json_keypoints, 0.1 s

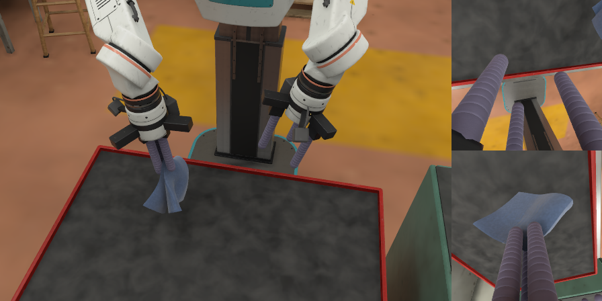R 766 -32 1104, 2 15 -99, -91 -41 -8, 10. L 688 190 1121, 5 -25 -97, 20 -95 25, 67. Camera 1327 205 1766, -68 -14 -72, -20 98 0
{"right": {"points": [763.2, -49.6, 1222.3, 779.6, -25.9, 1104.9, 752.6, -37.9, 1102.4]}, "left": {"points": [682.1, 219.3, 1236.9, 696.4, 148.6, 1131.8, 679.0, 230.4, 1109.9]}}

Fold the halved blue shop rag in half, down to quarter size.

{"right": {"points": [761.5, -70.6, 1212.1, 776.4, -37.6, 1097.0, 753.3, -47.6, 1093.9]}, "left": {"points": [682.1, 219.2, 1236.9, 696.5, 148.6, 1131.6, 679.0, 230.5, 1109.8]}}
